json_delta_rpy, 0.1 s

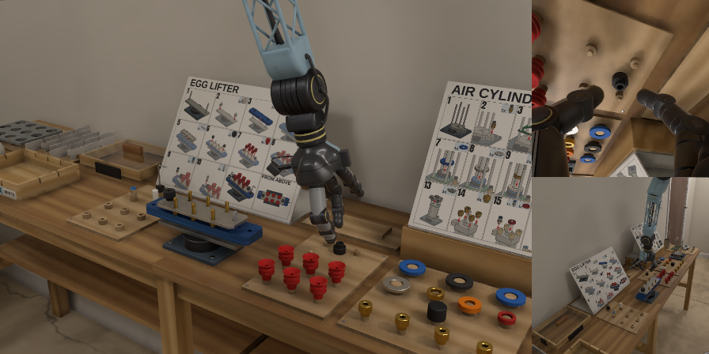R 720 -246 849, 10 -24 -97, 97 22 4, 40, tips 0 -32 176, 30 123 159, 0 31 178, -30 125 157. Base. Camera -279 -722 1381, 79 50 -36, 53 -85 -1

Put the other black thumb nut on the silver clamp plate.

{"arm": {"position": {"x": 0.7, "y": -1.4, "z": -2.9}}}
